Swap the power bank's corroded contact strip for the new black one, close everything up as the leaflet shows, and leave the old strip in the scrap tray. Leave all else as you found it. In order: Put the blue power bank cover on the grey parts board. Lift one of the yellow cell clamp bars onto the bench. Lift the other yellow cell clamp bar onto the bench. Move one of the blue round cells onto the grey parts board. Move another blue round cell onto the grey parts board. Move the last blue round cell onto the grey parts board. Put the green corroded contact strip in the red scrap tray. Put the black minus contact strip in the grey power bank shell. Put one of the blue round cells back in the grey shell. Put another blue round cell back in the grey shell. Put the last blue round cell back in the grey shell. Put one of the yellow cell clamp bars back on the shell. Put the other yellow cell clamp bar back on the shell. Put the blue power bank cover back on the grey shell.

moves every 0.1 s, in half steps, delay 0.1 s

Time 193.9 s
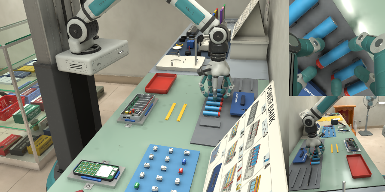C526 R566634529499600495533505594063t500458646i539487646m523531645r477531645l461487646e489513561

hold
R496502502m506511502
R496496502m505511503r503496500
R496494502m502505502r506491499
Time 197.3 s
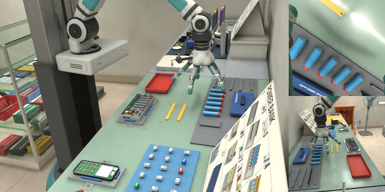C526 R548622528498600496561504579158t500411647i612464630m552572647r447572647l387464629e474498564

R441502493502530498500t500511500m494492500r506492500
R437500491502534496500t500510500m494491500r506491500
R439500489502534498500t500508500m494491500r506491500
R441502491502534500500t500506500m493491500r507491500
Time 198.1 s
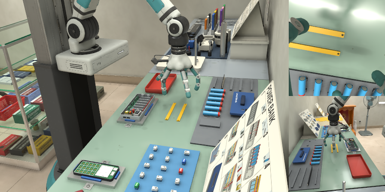C526 R522623525501600498593500538114t500431647i613464630m537551647r463551647l387464629e459489564

R435502493500534500500t500508500m493490500r507491500
R435504495500534498500t500509500m493490500r507490500
R435502495502532498500t500509500m497496500r506491500
R435498495502532500500t500509500m497496500r503496500
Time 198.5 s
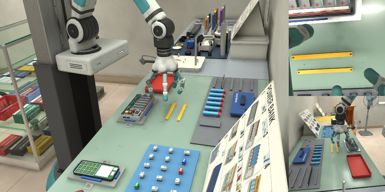C526 R510624524502600499599499515092t500439647i613464630m530541647r470542647l387464629e451486565

R437496495500534500500t500508500m498497500r502497500
R437496495500534498500t500509500
R439502495502534498500t500505500
R441510495502532500500t500505500
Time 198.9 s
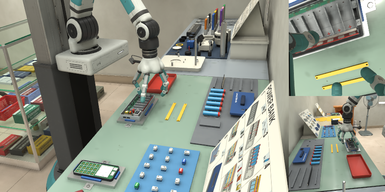C526 R496624523503600499599497489079t500450647i613464630m527538647r472538647l387464629e444483567

R453516494500528500500t500504499m498497499r502497499l501500501
R472524496500524498500t500503500m500499500r500499500l500500501
R486522497500516500500t500501500
R496510498500508500500m501501500r499501500
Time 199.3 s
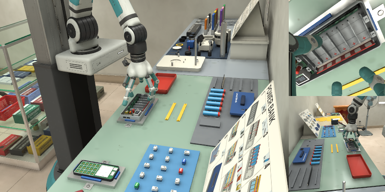C526 R488629522503600499595497468075t500454647i613464630m527536647r473536647l386463629e443484565

R500502500500502500500m500501500r500501500
Rl499499499
R498498500
hold
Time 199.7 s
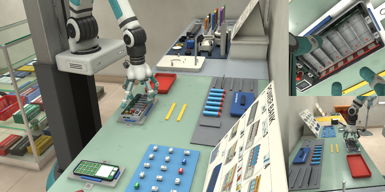C526 R488629521503600499594497467075t500454647i613464630m527537647r473537647l388464630e444484565

hold
hold
R500498502
hold
hold
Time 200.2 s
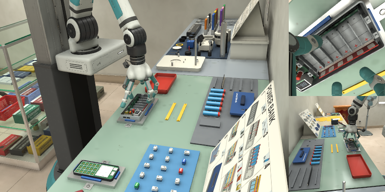C526 R488629522503600499594497467075t500454647i613464630m527537647r473537647l387463629e444484565

hold
R498508500
R498516500
R498516498
R500512496
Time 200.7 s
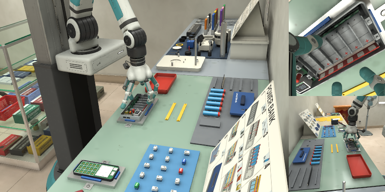C526 R488632522503600499594497467075t500454647i613464630m527537647r473537647l387463629e446485563

R500508498
R498504500
R502502500
R506502499
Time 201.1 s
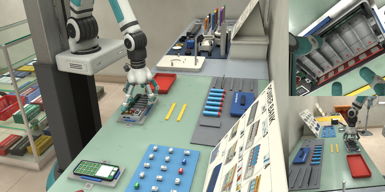C526 R488633521503600499594497467075t500454647i613464630m527537647r473537647l387463629e447485562

R508500497
R510500497
R512500497
R512500495
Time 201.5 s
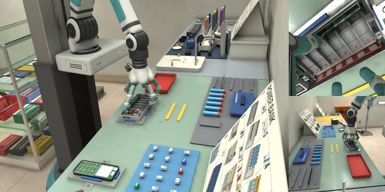C526 R490633521503600499595497468076t500454647i613464630m527537647r473537647l387463629e448486561

R510492495
R504484498500500500500t500502500m499499500r501499500
R482488504503500510500t500506496m497496496r503496496
R460494507508500519500t500509492m495493492r505493492
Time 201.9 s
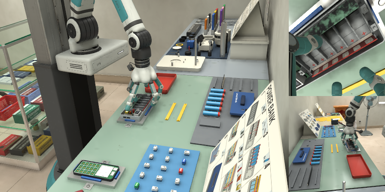C526 R491631520502600500595498467074t500455647i613464630m527537646r473537647l387463629e448486562

R456500506508500523500t500511488m494491488r506491488
R462504503508500521500t500510489m494491489r506491489
R474506504506500518500t500510493m494491493r506491493
R484506505503500514500t500507497m494491497r506491497
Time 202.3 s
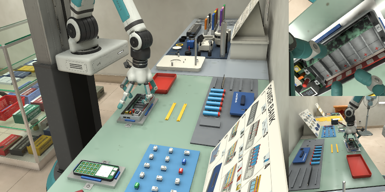C526 R482632522484599506593517468046t500469633i613464630m518525633r482525633l387463629e450487560

R492502505503500508500m494491499r506491499
Rt500503500m493491500r507491500
Rt500503500m493491500r507491500
Rt500504500m497496500r503496500
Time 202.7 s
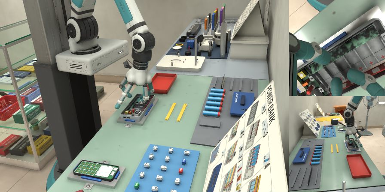C526 R481632522481598507593521468028t500474633i613464630m512516633r488516633l387463629e451488559

R498500500t500504500m497496500r503496500
Rt500506500m498497500r503497500
Rt500508500
Rt500505500
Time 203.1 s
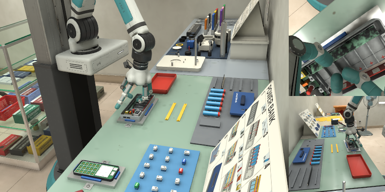C526 R481632522481598507593521468014t500481633i613464630m508511633r492511633l387463629e451488559

Rt500505500
Rt500501500m499499499r500499499
R498504500t500502498i499500501m498497498r502497498l501501501
R498516502t500502500i500500499m499500500r500500499l500501500
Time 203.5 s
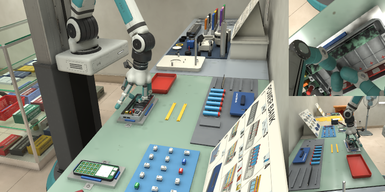C526 R481633522481598507593521468010t500485632i612464630m507509632r493509633l387463629e451488559

R496522502t500502499m499499499r501499499
R494520502t500503499i498500501m498498498r502498498l503501502
R494516501t500500501i502499498m500501500r500501500l499499499
R496510500t500501501i502499498l499499499
